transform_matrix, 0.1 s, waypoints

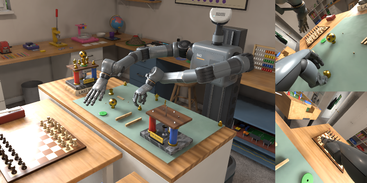R 735 -318 121, 0 0 -100, 97 25 0, 29, tips 59 103 74, 33 143 96, 6 153 101, -22 144 97. L 488 -237 57, 3 0 -100, -99 14 -3, 33, tips 17 -22 124, 26 -72 125, 6 -71 124, -13 -40 67. Base. Camera 1521 832 799, -63 -66 -40, -73 68 2
right matrix: -0.254 0.967 -0.001 0.735 0.967 0.254 -0.001 -0.318 -0.001 -0.001 -1.000 0.121; gripper: 0.029; thumb: 0.059 0.103 0.074; index: 0.033 0.143 0.096; middle: 0.006 0.153 0.101; ring: -0.022 0.144 0.097
left matrix: -0.142 -0.989 0.032 0.488 -0.990 0.143 0.005 -0.237 -0.009 -0.031 -0.999 0.057; gripper: 0.033; thumb: 0.017 -0.022 0.124; index: 0.026 -0.072 0.125; middle: 0.006 -0.071 0.124; ring: -0.013 -0.040 0.067
base: 0.000 0.000 0.000

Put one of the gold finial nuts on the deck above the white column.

right matrix: -0.254 0.967 -0.001 0.735 0.967 0.254 -0.001 -0.319 -0.001 -0.001 -1.000 0.120; gripper: 0.027; thumb: 0.058 0.103 0.074; index: 0.033 0.143 0.097
left matrix: -0.138 -0.990 0.025 0.489 -0.990 0.138 0.001 -0.240 -0.005 -0.024 -1.000 0.046; gripper: 0.028; thumb: 0.017 -0.028 0.123; index: 0.026 -0.069 0.124; middle: 0.006 -0.069 0.123
